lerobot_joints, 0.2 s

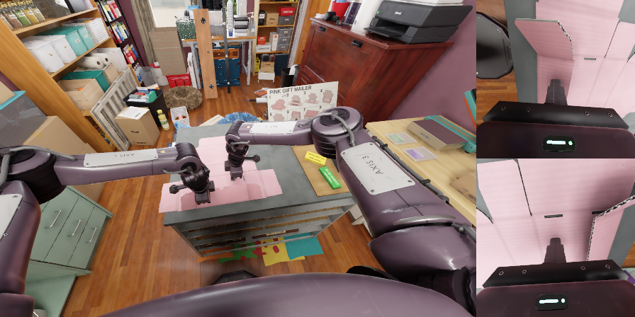R joints 88 11 -117 66 -58 12 57, 558 -52 16, 1 11 -99, -100 -2 -1, 0. L joints 86 27 -108 100 -65 -18 73, 472 70 40, 20 -3 -98, 98 2 20, 0. Torso joints 789. Base. Head -9 49. Camera 132 -13 648, 65 -10 -75, -15 -99 0
{"right_j1.pos": 88.0, "right_j2.pos": 11.4, "right_j3.pos": -117.4, "right_j4.pos": 66.0, "right_j5.pos": -57.9, "right_j6.pos": 11.9, "right_j7.pos": 57.3, "right_grip.pos": 0, "left_j1.pos": 86.0, "left_j2.pos": 26.8, "left_j3.pos": -108.2, "left_j4.pos": 100.2, "left_j5.pos": -65.2, "left_j6.pos": -17.5, "left_j7.pos": 72.7, "left_grip.pos": 0, "t1.pos": 789.3, "forward.pos": 0.0, "left.pos": 0.0, "turn_left.pos": 0.0, "pan.pos": -8.5, "tilt.pos": 48.8}

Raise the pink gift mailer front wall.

{"right_j1.pos": 87.1, "right_j2.pos": 11.3, "right_j3.pos": -117.8, "right_j4.pos": 65.5, "right_j5.pos": -57.3, "right_j6.pos": 12.0, "right_j7.pos": 57.1, "right_grip.pos": 0, "left_j1.pos": 86.9, "left_j2.pos": 37.7, "left_j3.pos": -106.5, "left_j4.pos": 109.9, "left_j5.pos": -60.5, "left_j6.pos": -13.4, "left_j7.pos": 69.8, "left_grip.pos": 0, "t1.pos": 788.8, "forward.pos": -0.1, "left.pos": 0.0, "turn_left.pos": 0.0, "pan.pos": -8.5, "tilt.pos": 48.8}
